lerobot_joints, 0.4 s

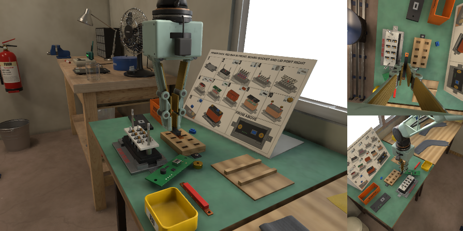R joints 16 50 86 -1 44 75, 886 -245 110, 1 -1 -100, 100 0 1, 11. Torso joints 155. Camera 620 -736 325, 46 82 -34, 88 -48 2
{"j1.pos": 15.7, "j2.pos": 49.5, "j3.pos": 85.7, "j4.pos": -1.0, "j5.pos": 44.2, "j6.pos": 75.0, "grip.pos": 6, "t1.pos": 155.0}

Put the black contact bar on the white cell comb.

{"j1.pos": 13.3, "j2.pos": 45.7, "j3.pos": 93.7, "j4.pos": -0.1, "j5.pos": 40.8, "j6.pos": 76.7, "grip.pos": 0, "t1.pos": 155.0}
